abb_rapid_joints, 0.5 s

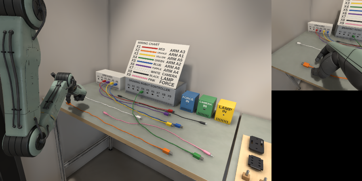R joints -74 -18 133 1 -68 44, 150 409 48, -33 38 -86, 75 66 0, 16, tips 19 32 148, 20 81 150, 8 52 90, -13 49 80. Torso joints 662. Base. Camera 278 -614 493, 24 90 -36, 97 -24 4
MoveAbsJ [-74.2,-18.0,132.6,0.6,-67.9,43.5], vmax, fine, tool0;
g_MoveTo 15.8;
Set_thumb [19.4,31.6,148.4];
Set_index [20.4,80.8,149.9];
Set_middle [7.8,52.2,89.7];
Set_ring [-13.5,48.6,79.6];
Set_torso [662.3];
Set_base [0.0,0.0,0.0];

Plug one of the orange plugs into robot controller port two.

MoveAbsJ [-83.0,-14.8,127.1,-7.9,-66.7,54.1], vmax, fine, tool0;
g_MoveTo 5.9;
Set_thumb [20.0,36.5,147.6];
Set_index [21.0,74.9,149.1];
Set_middle [7.8,52.7,87.9];
Set_ring [-13.5,48.1,77.9];
Set_base [0.1,0.0,0.0];
